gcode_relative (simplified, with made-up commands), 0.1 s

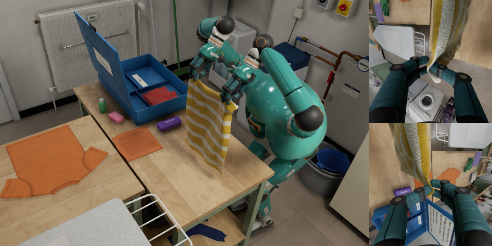R 505 -15 1211, 55 10 -83, 81 16 56, 0, tips 0 -6 142, 12 7 144, -12 9 145. L 464 175 1212, 56 11 -82, -81 -16 -57, 0, tips 0 7 141, 12 -11 146, -12 -9 145. Base. Camera 1048 989 1925, -34 -68 -64, -91 42 4

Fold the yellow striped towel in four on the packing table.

G4 P0
